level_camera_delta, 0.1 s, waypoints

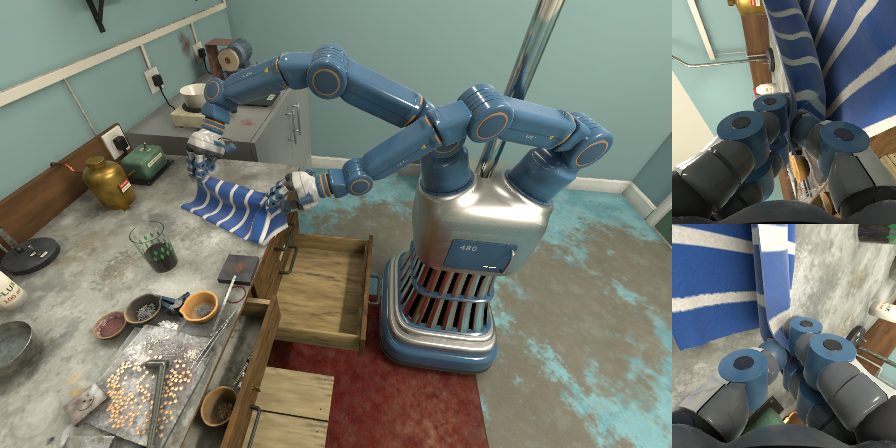R -380 492 733, -33 77 -55, -39 -64 -66, 0, tips 0 -4 116, 17 9 120, -18 6 119. L -154 493 613, -96 24 -11, 24 97 3, 0, tips 0 12 116, 17 -2 117, -17 -2 117. Camera 1342, 0 69 73, 100 -1 0

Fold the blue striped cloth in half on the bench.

R500500501t500509495i497494497m503496498 L500501500500501501500t500496498i498502499m502502499
